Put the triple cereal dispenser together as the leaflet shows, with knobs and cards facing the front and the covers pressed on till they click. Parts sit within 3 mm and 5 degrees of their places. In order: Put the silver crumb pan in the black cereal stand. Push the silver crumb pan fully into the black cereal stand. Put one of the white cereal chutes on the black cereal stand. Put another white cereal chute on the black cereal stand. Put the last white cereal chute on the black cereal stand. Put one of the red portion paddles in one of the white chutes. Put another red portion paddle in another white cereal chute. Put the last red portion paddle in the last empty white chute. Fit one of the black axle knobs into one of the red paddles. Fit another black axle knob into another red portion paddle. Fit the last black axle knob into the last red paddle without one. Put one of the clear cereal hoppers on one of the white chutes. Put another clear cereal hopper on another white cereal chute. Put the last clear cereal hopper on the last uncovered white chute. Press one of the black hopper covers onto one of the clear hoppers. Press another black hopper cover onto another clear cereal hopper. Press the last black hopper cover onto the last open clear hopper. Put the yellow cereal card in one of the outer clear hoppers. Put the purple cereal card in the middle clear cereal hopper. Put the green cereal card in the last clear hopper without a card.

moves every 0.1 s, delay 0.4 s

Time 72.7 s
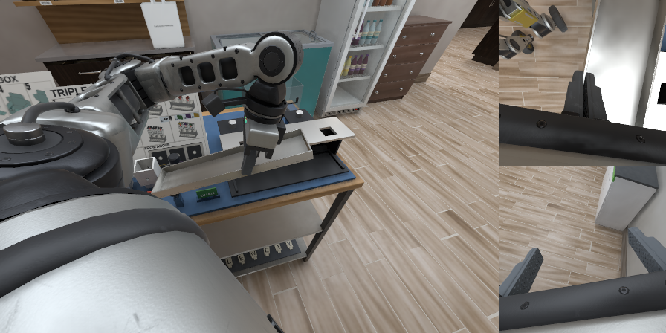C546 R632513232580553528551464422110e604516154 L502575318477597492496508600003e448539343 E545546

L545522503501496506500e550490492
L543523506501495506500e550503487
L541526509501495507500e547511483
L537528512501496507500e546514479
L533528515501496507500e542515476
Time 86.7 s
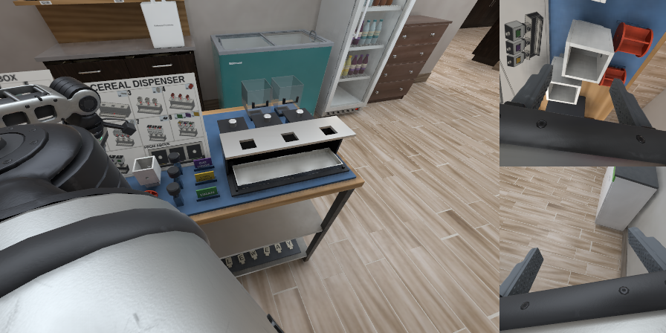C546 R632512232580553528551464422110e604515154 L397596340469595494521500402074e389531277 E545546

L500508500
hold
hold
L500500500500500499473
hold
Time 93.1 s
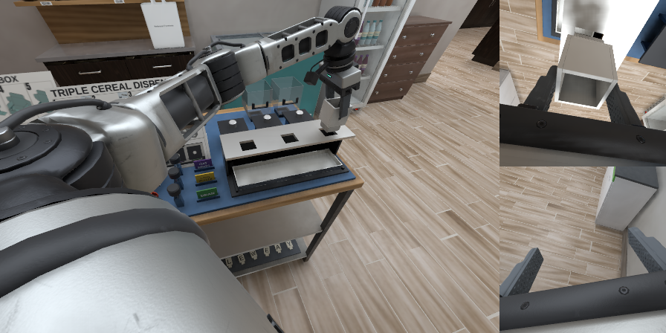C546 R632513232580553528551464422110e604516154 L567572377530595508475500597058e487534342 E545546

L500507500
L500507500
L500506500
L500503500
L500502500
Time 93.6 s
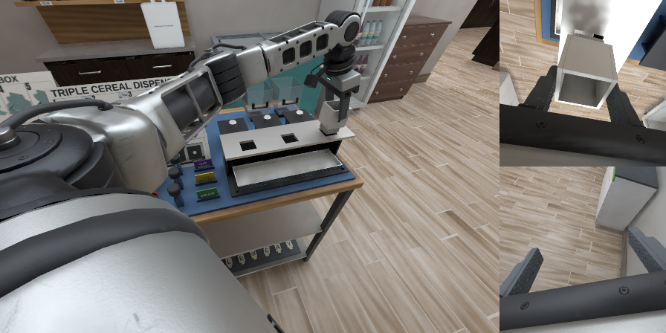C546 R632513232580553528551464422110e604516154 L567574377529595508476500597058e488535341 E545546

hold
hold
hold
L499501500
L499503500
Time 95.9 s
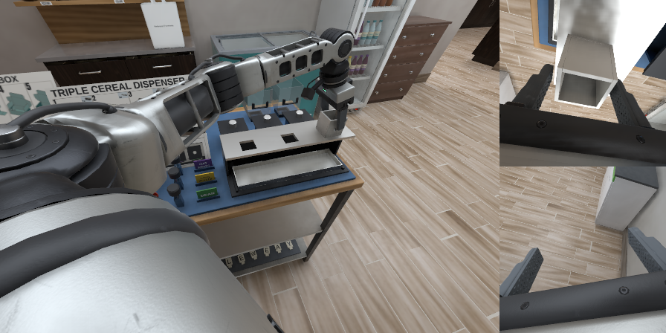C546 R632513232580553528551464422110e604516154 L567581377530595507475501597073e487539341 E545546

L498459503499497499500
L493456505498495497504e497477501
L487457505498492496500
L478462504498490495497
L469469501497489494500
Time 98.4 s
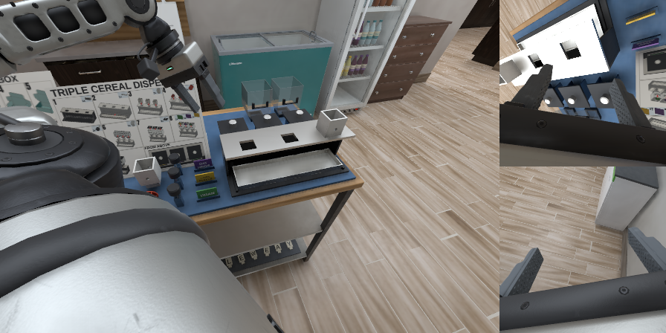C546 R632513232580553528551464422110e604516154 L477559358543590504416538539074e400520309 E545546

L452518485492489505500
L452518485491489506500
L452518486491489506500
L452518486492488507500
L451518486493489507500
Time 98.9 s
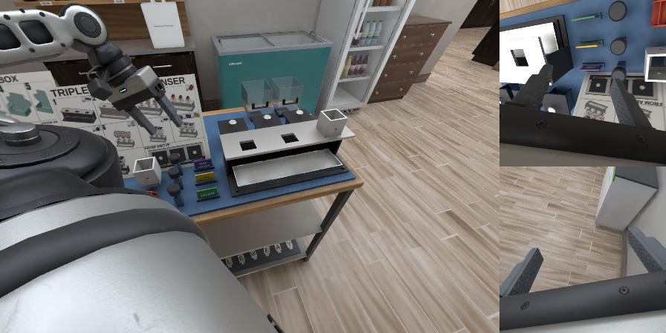C546 R632513232580553528551464422110e604516154 L450568350537593499408537514074e392516289 E545546

L451518487493490508500
L451518488493492508500
L451518489494494507500e499502496
L450517490496496508500
L450515493496498508500
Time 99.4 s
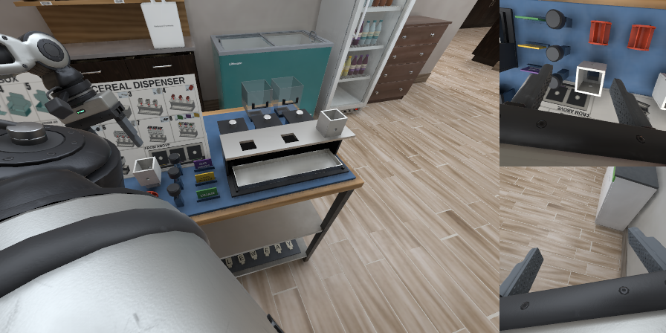C546 R632513232580553528551464422110e604516154 L421579342526596491404525486074e391512278 E545546

L454513498496499507500
L459511504497500507500
L467509508498500506500
L478508509498500505500
L488508508
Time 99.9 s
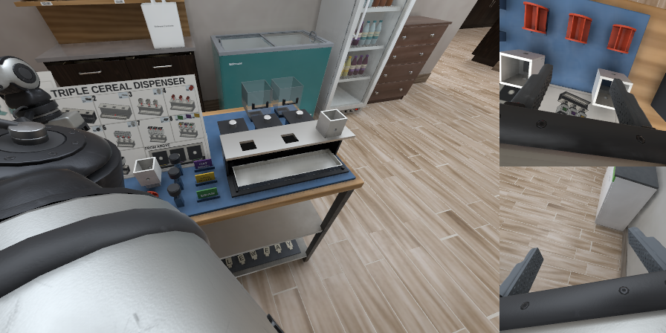C546 R632513232580553528551464422110e604516154 L393589337514598483403509476074e391512277 E545546

L495508505500500502500
L499506502500500501500
hold
hold
hold
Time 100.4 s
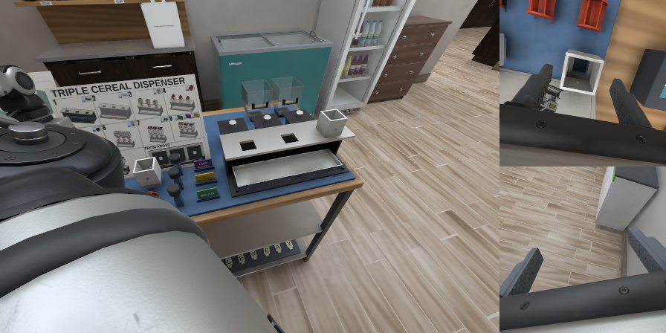C546 R632513232580553528551464422110e604516154 L379594341506598480403501475074e392515285 E545546

hold
L500502500
L500504500
L500508500
L500512500
L500516500
L500518500
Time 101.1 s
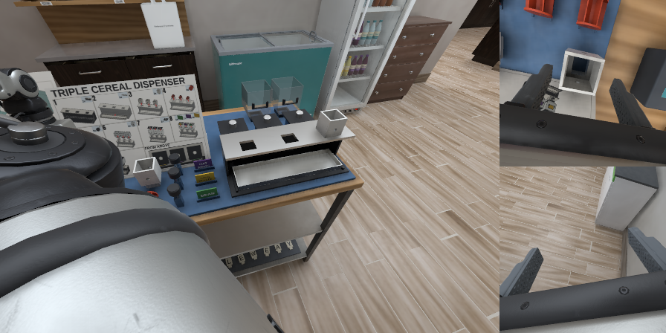C546 R632513232580553528551464422110e604516154 L379595341505598480403500475074e392515286 E545546

L500517500
L500515500
L500511500
L500508501
hold
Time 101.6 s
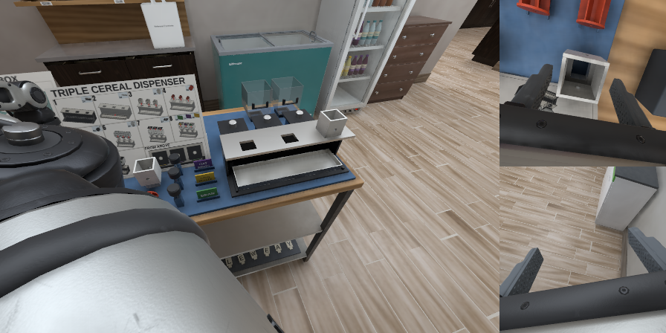C546 R632513232580553528551464422110e604516154 L380603341505598480403500475074e392518288 E545546

hold
L500500499500500500473
hold
hold
hold
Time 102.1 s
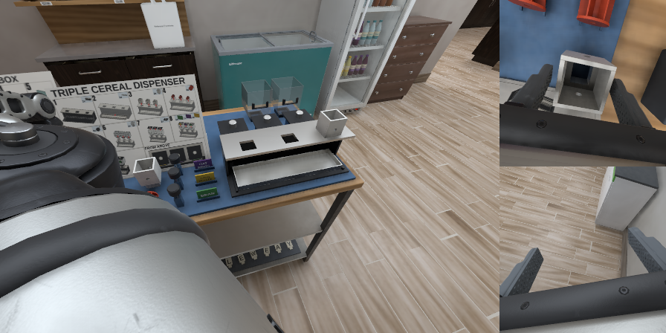C546 R632513232580553528551464422110e604516154 L380608341505598480403500476074e392520290 E545546

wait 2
L500496500
L500492500
L500485500500500499500
L501478502501500497500
L505471503503503493500
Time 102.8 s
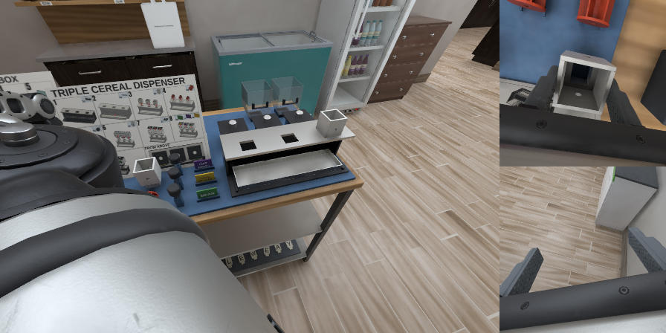C546 R632513232580553528551464422110e604516154 L380608341505598480403500476058e392520290 E545546

L509466505505506489500
L516463506508510484500
L523462507511515481500
L531465507514520480500
L539469506516522481500
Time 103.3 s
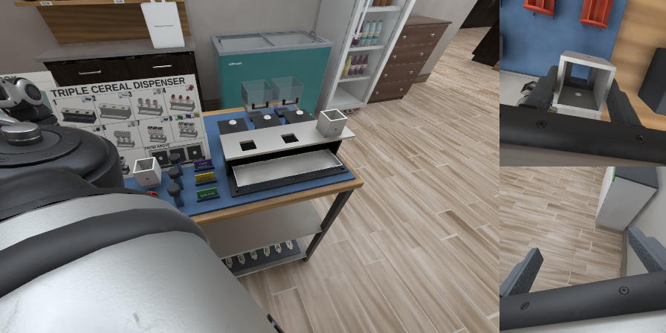C546 R632513232580553528551464422110e604516154 L380598342510598482403506477058e391517286 E545546

L544473506518523483500
L547477505520522485500
L550480505521521487500
L551483504521521489500
L551486504521521491500
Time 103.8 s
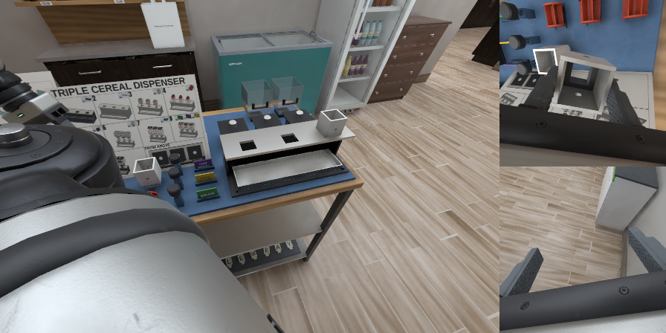C546 R632513232580553528551464422110e604516154 L395578345540592495409540513058e390520278 E545546

L551488504522520493500
L551489504522519496500
L551491504522518498500
L551493505521518500500
L550494505521517502500e502514515
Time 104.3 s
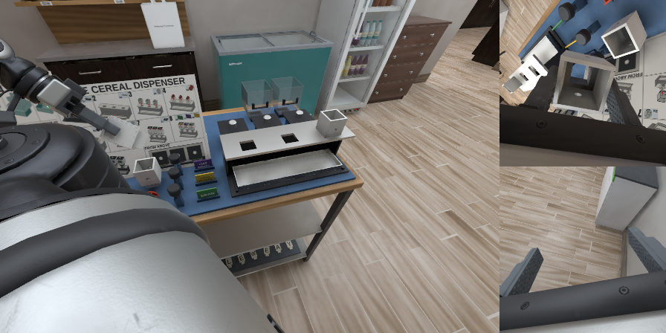C546 R632513232580553528551464422110e604516154 L423568347561579508436543564058e389530271 E545546

L550495505521517503500
L550496505520517505500
L549497505520518508500
L549498506519518510500
L548500507518518512500
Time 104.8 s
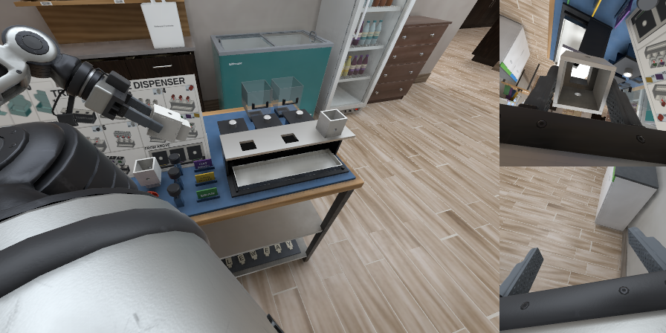C546 R632513232580553528551464422110e604516154 L448563349567573515463514592058e389538274 E545546

L548501507517518514500
L548501508516519515500e523488558
L547502509515520517500
L546503511513521519500
L546504512511521520500
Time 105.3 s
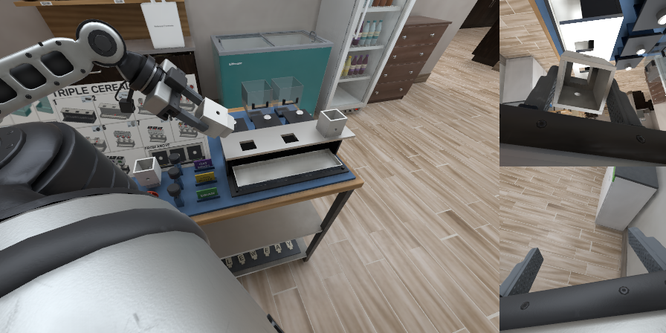C546 R632513232580553528551464422110e604516154 L479562352561576521502471596058e392535293 E545546

L545504513510522521500
L543504514508523523500e567491546
L541505515506523524500e571488537
L538505517505523524500e571488527
L533507517502521523500e563491517
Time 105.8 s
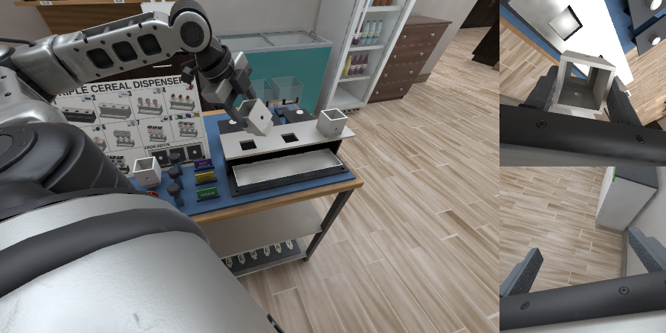C546 R632513232580553528551464422110e604516154 L505563357542588522550457575058e414528327 E545546

L527509515501518520500
L519510512500514515500
L512510509500509510500
L505509505500505505500
L502507502
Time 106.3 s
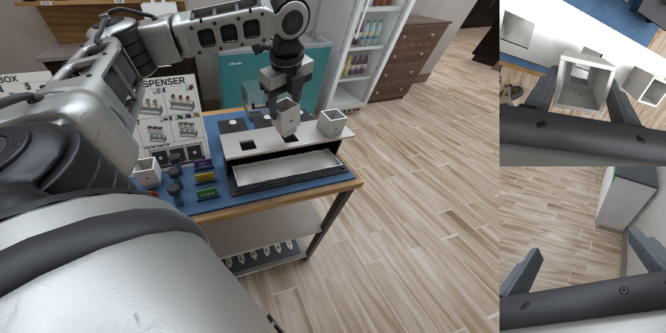C546 R632513232580553528551464422110e604516154 L527566366509598520591484539058e451523345 E545546

hold
L500501500
hold
hold
hold
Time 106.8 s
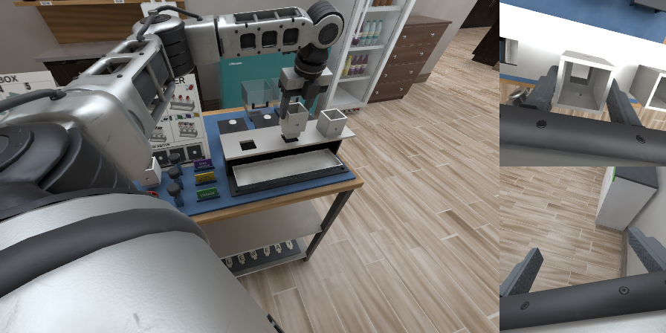C546 R632513232580553528551464422110e604516154 L533571370495598520597500524058e465523345 E545546

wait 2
L500501500
L500503500
L499505500
L499507500
L500507500
L500506500
L500504500
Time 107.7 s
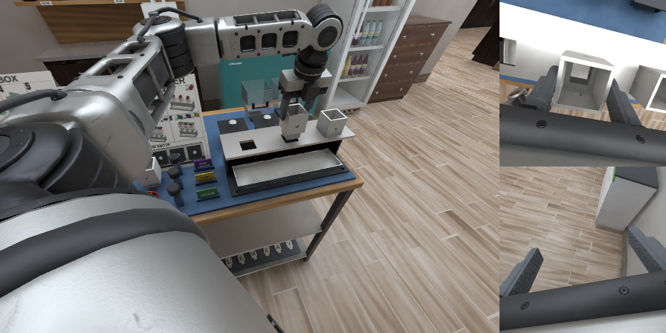C546 R632513232580553528551464422110e604516154 L533572370495598520597500524058e465524346 E545546

L500503500
hold
hold
hold
L500501500
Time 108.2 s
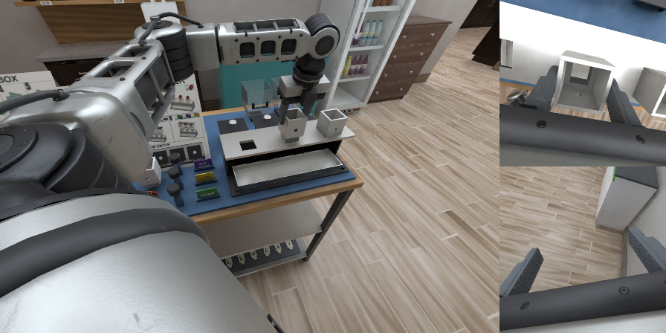C546 R632513232580553528551464422110e604516154 L533576370495598520597500524058e465525346 E545546

L500503499
L500506499
L500508500
L500508500
L501507500
L501504500
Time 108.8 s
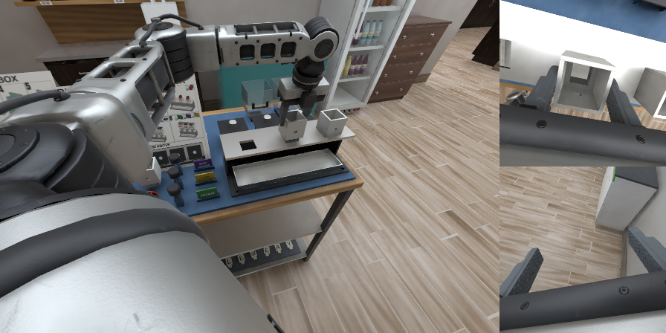C546 R632513232580553528551464422110e604516154 L533577370495598520597500524058e465525346 E545546

L500502500
hold
hold
hold
L500500500500499500515
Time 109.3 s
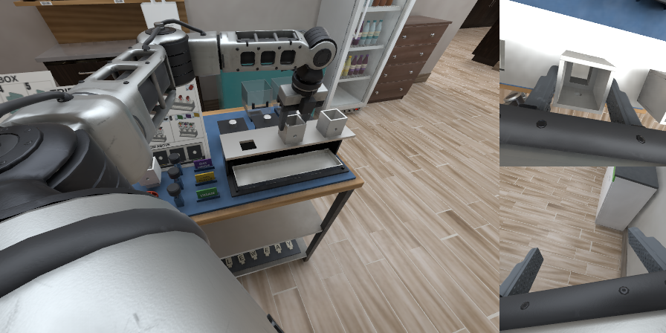C546 R632513232580553528551464422110e604516154 L534581370495598520597500524058e465527346 E545546

hold
hold
hold
L500497500
L500492500
L500484500
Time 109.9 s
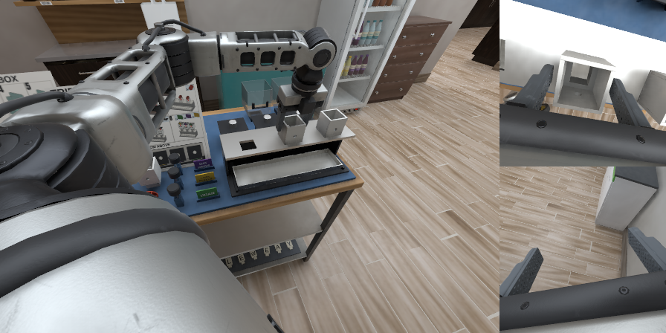C546 R632513232580553528551464422110e604516154 L533581370495598520597500525073e465527346 E545546

L500476500
L495472499e496486499
L487471499
L477477498500500500505
L468487495
L460496493500500500497
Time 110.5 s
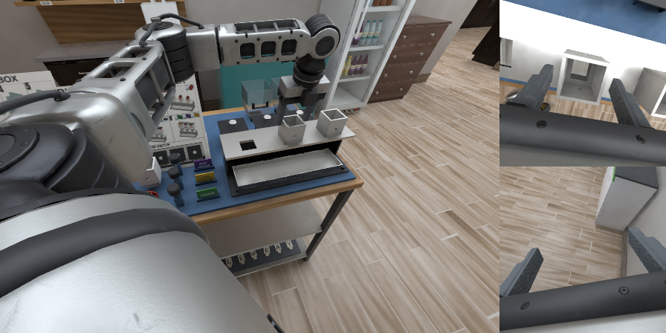C546 R632513232580553528551464422110e604516154 L533574370495598520597500525073e465525346 E545546

L454503490
L452507487
L452510486499500500500
L452511486
L452511485
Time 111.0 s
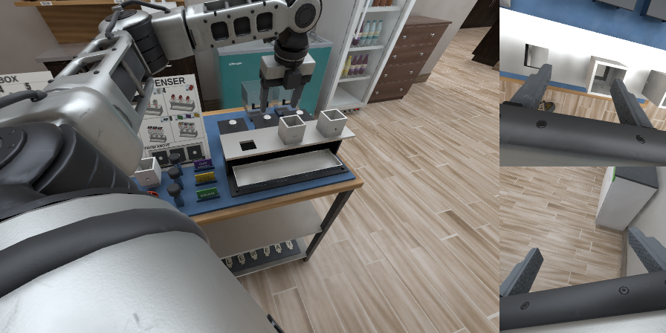C546 R632513232580553528551464422110e604516154 L519565368495598521597499525075e451522344 E545546

L453511485
L453512485
L453513485
L453512486499501500500e463509459
L453513487e466511455
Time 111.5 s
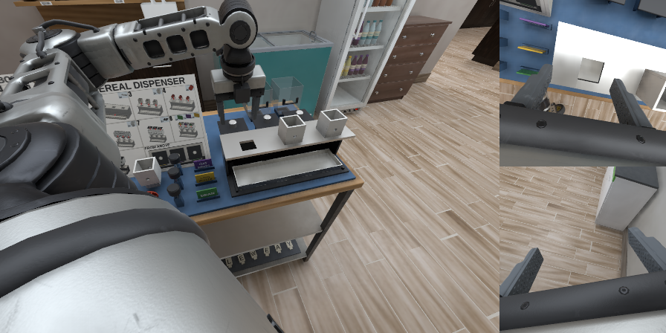C546 R632513232580553528551464422110e604516154 L492570360496598520597499525075e424527335 E545546

L453513488e470511453
L453513489e473508450
L452514490500500501500e479506450
L452514494e483505451
L452514498e488504455
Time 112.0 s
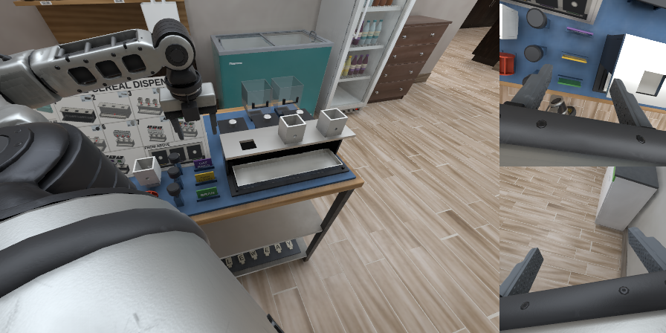C546 R632513232580553528551464422110e604516154 L465576353496598520597499524075e402532313 E545546

L454515501e493504464
L458516506e496503474
L465517508500500501500
L476516508
L486514506
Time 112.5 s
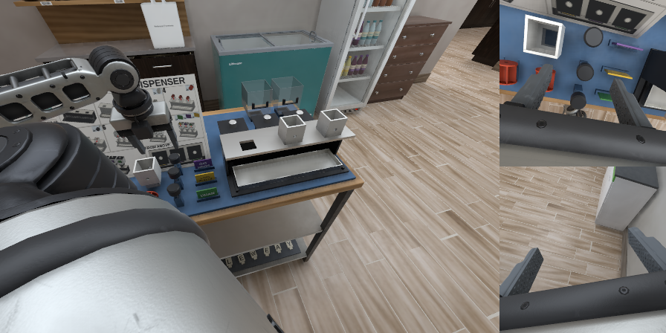C546 R632513232580553528551464422110e604516154 L439584349496598520597499524075e391535286 E545546

L493511504
L498506502
hold
hold
L500500500
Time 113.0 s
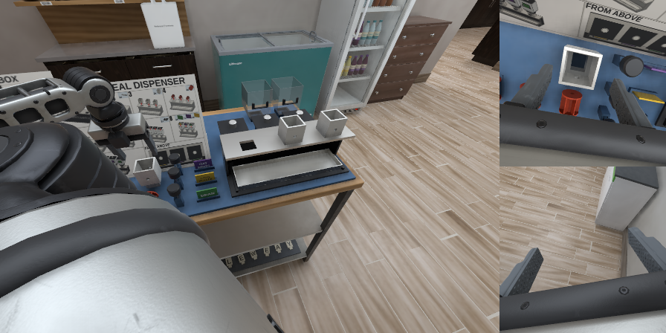C546 R632513232580553528551464422110e604516154 L422593353496598520597500524075e390536279 E545546

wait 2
L500502500
L501504500
L501508500
L500512500e500505499
L500516500501499500500
L500519500
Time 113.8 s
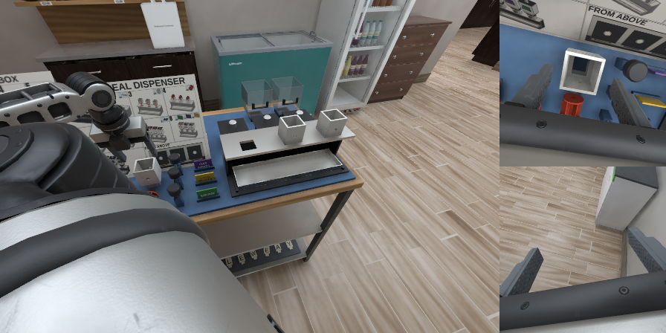C546 R632513232580553528551464422110e604516154 L422595353495598520597500524075e390536279 E545546

L500518500
L500515500
L500511500
L500507500
L500504500
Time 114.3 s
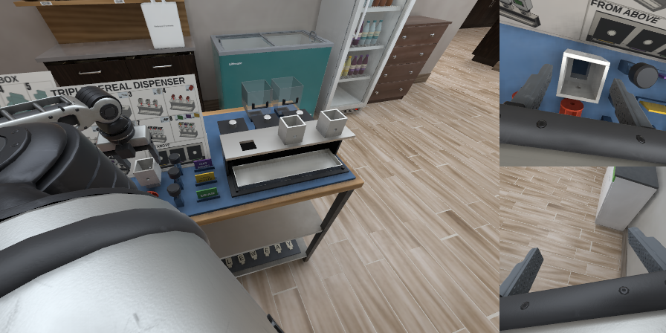C546 R632513232580553528551464422110e604516154 L422603353495598520597500525075e390538280 E545546

Le501505500
hold
L500500500500500500473
hold
hold
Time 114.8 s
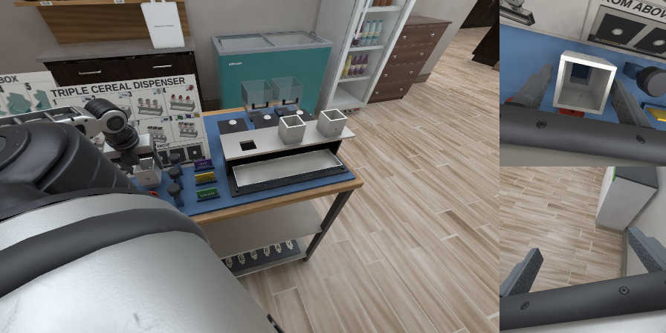C546 R632513232580553528551464422110e604516154 L422608353495598520597500525075e390538281 E545546

hold
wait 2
L500496500
L500492500
L500485500
L501478500500500499500
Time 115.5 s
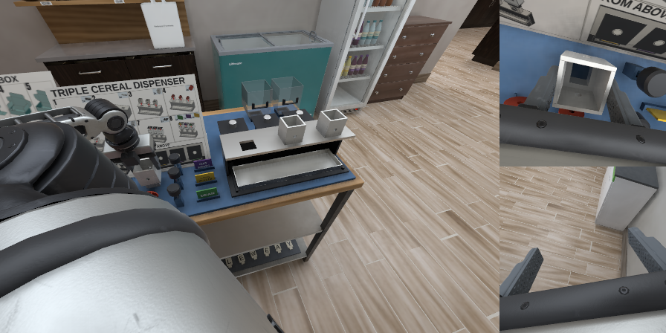C546 R632513232580553528551464422110e604516154 L422608353495598520597500525058e390539280 E545546

L504469500501500496500e499499492
L507462501502500494500e499501491
L511457501503500492500e500502494
L517456501504501491500e500503496
L525459501504500491500e501502504
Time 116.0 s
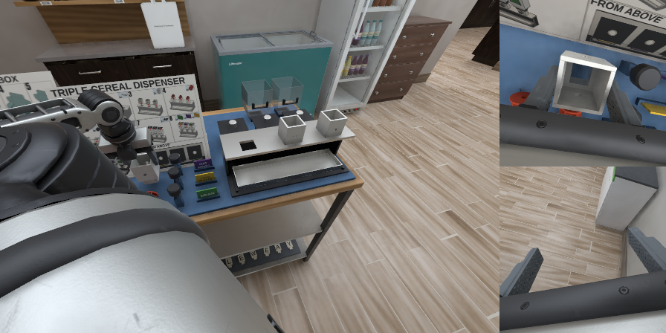C546 R632513232580553528551464422110e604516154 L422603353495598521597499525058e390537279 E545546

L532463502503500492500e501501512
L539471503502500494500
L544480503502500496500
L548487504501500497500
L550492505e509493541
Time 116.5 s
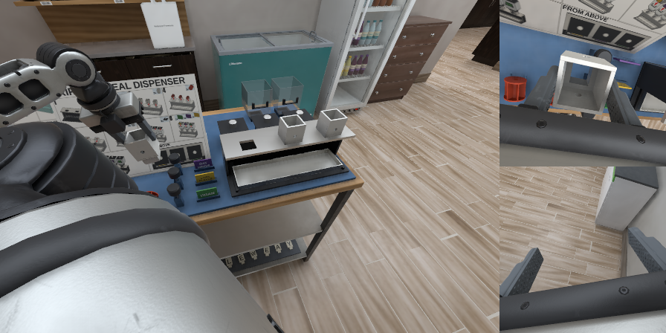C546 R632513232580553528551464422110e604516154 L430579353510596526596483524058e390538277 E545546

L551496506500500501500e513493547
L550498507499500502500
L550499507498500504500
L549500507498500505500
L548500507498500507500
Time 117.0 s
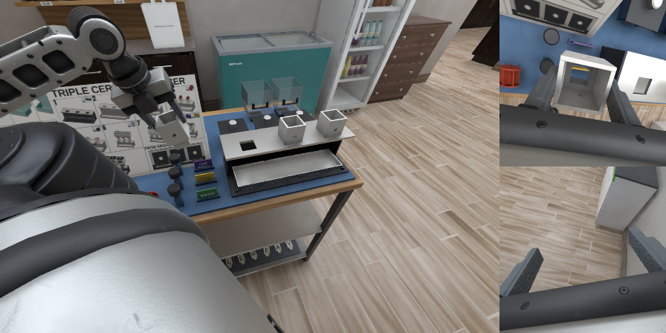C546 R632513232580553528551464422110e604516154 L452569355517594529594476524058e393536294 E545546

L546500507497500508500
L542502507496500508500
L536503506497501508500e544492530
L526506505498501506500
L516507503499500504500
